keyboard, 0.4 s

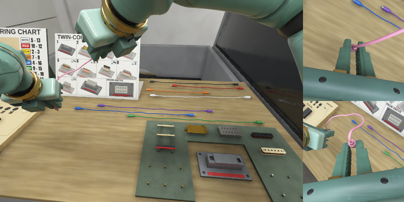R -119 110 334, -57 63 53, 67 -2 74, 10. L -298 276 360, -11 82 56, 98 0 20, 10. Base. Head -30 36. Camera 420, 0 59 81, 100 0 0

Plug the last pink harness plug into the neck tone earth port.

R> a2 f65 w6 k4 q6 l5 x10 L> a21 r4 w1 q1 x10
